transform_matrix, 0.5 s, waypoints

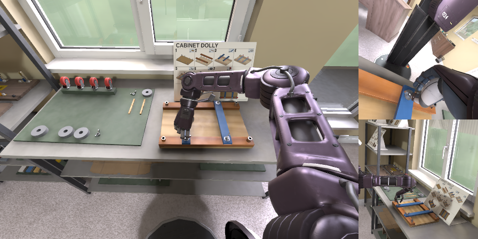R 443 -137 85, 0 1 -100, -84 54 1, 12, tips 13 29 103, 19 53 105, 5 53 105, -8 34 55, -18 33 50. Base. Head -15 49. Camera 127 -22 558, 63 -17 -75, -26 -97 0
matrix: -0.542 -0.840 -0.004 0.443 -0.840 0.542 0.006 -0.137 -0.003 0.007 -1.000 0.085; gripper: 0.012; thumb: 0.013 0.029 0.103; index: 0.019 0.053 0.105; middle: 0.005 0.053 0.105; ring: -0.008 0.034 0.055; little: -0.018 0.033 0.050
base: 0.000 0.000 0.000
head: -0.261 0.854

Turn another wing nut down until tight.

matrix: -0.439 -0.899 -0.003 0.444 -0.899 0.439 0.002 -0.137 0.000 0.004 -1.000 0.064; gripper: 0.020; thumb: 0.013 0.023 0.105; index: 0.020 0.055 0.105; middle: 0.005 0.055 0.106; ring: -0.008 0.034 0.056; little: -0.018 0.033 0.051
head: -0.259 0.854
